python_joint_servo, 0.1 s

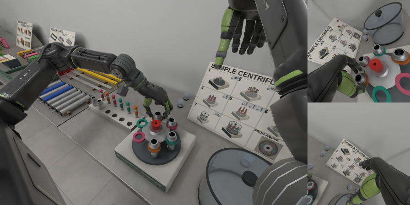R joints 131 34 -84 70 -89 99 -144, 521 -212 421, 0 0 -100, 100 0 0, 96, tips 15 -12 123, 21 106 124, 4 106 125, -13 107 122, -28 104 102. L joints 109 27 -96 101 91 -53 26, 477 -31 156, 2 -3 -100, -60 80 -4, 37, tips 15 -20 124, 23 -72 125, 6 -73 125, -10 -41 61, -22 -40 54. Torso joints 329. Base. Camera 164 -307 550, 57 54 -62, 67 -74 -3
right.servo_j([2.292, 0.595, -1.472, 1.221, -1.560, 1.725, -2.512])
right.gripper.move(0.096)
right.move_thumb(0.015, -0.012, 0.123)
right.move_index(0.021, 0.106, 0.124)
right.move_middle(0.004, 0.106, 0.125)
right.move_ring(-0.013, 0.107, 0.122)
right.move_little(-0.028, 0.104, 0.102)
left.servo_j([1.901, 0.466, -1.674, 1.765, 1.586, -0.926, 0.454])
left.gripper.move(0.037)
left.move_thumb(0.015, -0.020, 0.124)
left.move_index(0.023, -0.072, 0.125)
left.move_middle(0.006, -0.073, 0.125)
left.move_ring(-0.010, -0.041, 0.061)
left.move_little(-0.022, -0.040, 0.054)
torso.move(0.329)
base.move(0.000, 0.000, 0.000)

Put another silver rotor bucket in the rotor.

left.move_thumb(0.015, -0.021, 0.124)
left.move_index(0.023, -0.073, 0.125)
left.move_middle(0.006, -0.072, 0.125)
left.move_ring(-0.010, -0.041, 0.062)
left.move_little(-0.022, -0.040, 0.058)
